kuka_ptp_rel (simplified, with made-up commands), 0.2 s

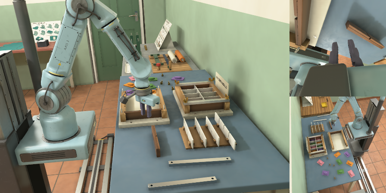R joints 16 22 15 130 -20 34 -44, 432 -25 98, 0 0 -100, 68 -73 0, 24. Torso joints 530. Base. Camera 409 -1046 603, 3 92 -39, 100 -6 -7

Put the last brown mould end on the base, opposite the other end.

PTP_REL {A1 7.39, A2 1.44, A3 3.17, A4 -2.15, A5 -3.05, A6 1.70, A7 -16.14}
